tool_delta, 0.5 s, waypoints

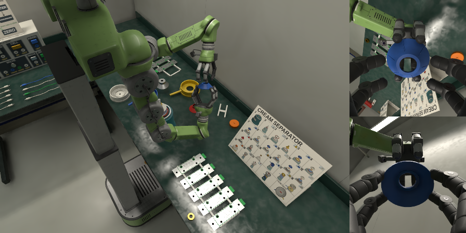R 138 794 848, 5 -89 46, 87 -19 -45, 60, tips 19 -38 146, 18 38 146, -18 37 146, -18 -38 146. L 140 757 865, -3 89 -45, 49 41 77, 57, tips 19 37 137, 18 -37 137, -18 -37 137, -18 36 137. Base. Camera 1919, -2 77 64, 100 2 0

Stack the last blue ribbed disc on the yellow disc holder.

R500500500500500500485t500512498i503480497m503481497r503520496 L501501530500500500501t500500500i500500500m500500500r500500500 B500500500
